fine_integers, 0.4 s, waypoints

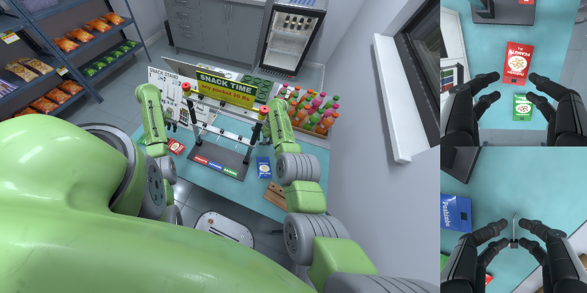R 618 -10 47, 0 0 -100, 83 55 0, 16, tips 19 -16 146, 18 16 147, -18 16 147, -18 -16 147. L 404 464 123, 0 0 -100, -100 0 0, 45, tips 18 31 146, 18 -30 146, -18 -30 146, -18 30 146. Base. Camera 96 29 755, 47 21 -86, 40 -92 0
61792,-1049,4747,-14835,-27689,21,1630,1866,-1633,14647,1842,1597,14678,-1842,1610,14676,-1842,-1646,14687,40448,46357,12343,-22244,22168,-21,4545,1847,3109,14599,1842,-3036,14624,-1842,-3019,14638,-1842,2997,14622,0,0,0

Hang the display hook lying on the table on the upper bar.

61826,-945,1213,-15179,-27510,39,1554,1866,-1602,14650,1842,1547,14679,-1842,1560,14677,-1842,-1576,14707,40452,46336,12342,-22243,22166,-13,4512,1843,3094,14597,1842,-3007,14619,-1842,-3028,14632,-1842,2940,14596,-1,2,-1
